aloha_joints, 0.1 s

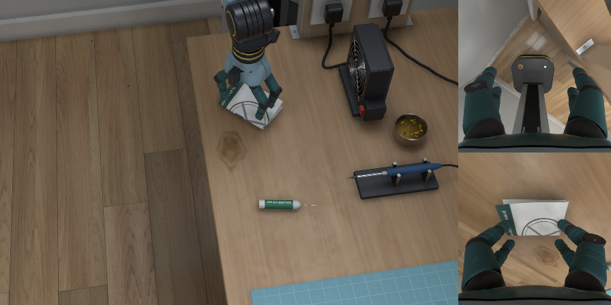R joints -20 28 32 81 -145 80 148, 251 -556 43, 0 0 -100, 100 -2 0, 69, tips 19 -43 131, 19 43 131, -19 43 131, -19 -43 131. L joints 5 -8 -40 90 -3 -99 130, 347 -17 101, 0 0 -100, 0 -100 0, 112, tips 19 66 131, 19 -66 131, -19 -66 131, -19 66 131. Torso joints 831. Camera 732 -1248 1121, -33 44 -83, 80 60 -1
[0.079, -0.141, -0.690, 1.573, -0.058, -1.725, 2.262, 1.00, 0.019, 0.066, 0.131, 0.019, -0.066, 0.131, -0.019, -0.066, 0.131, -0.019, 0.066, 0.131, -0.351, 0.496, 0.564, 1.416, -2.535, 1.388, 2.579, 0.62, 0.019, -0.043, 0.131, 0.019, 0.043, 0.131, -0.019, 0.043, 0.131, -0.019, -0.043, 0.131, 0.831]

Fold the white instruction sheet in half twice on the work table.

[0.079, -0.141, -0.690, 1.573, -0.058, -1.724, 2.262, 1.00, 0.019, 0.066, 0.131, 0.019, -0.066, 0.131, -0.019, -0.066, 0.131, -0.019, 0.066, 0.131, -0.330, 0.483, 0.537, 1.357, -2.550, 1.332, 2.567, 0.63, 0.019, -0.043, 0.131, 0.019, 0.043, 0.131, -0.019, 0.043, 0.131, -0.019, -0.043, 0.131, 0.831]
